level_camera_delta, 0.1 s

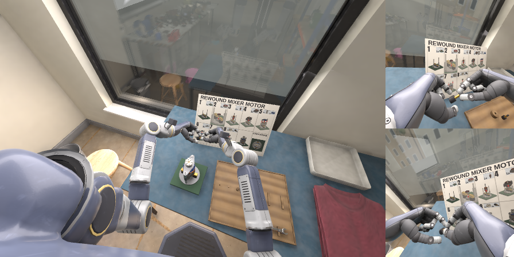R 54 565 411, -77 57 29, 35 0 94, 0, tips 15 37 124, 16 54 126, 6 44 67, -10 41 59, -21 40 54. L 22 582 419, 72 64 -26, -33 -2 -94, 17, tips 15 -24 124, 15 -69 126, 6 -44 74, -10 -40 66, -21 -39 60. Base. Camera 764, 0 77 63, 100 0 0

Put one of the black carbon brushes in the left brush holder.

R500500500t501506498i501493498m500500500r500501499l500500500 L500501500500500500499t500498500i500504499m500500500r499500500l500500500 B500500500
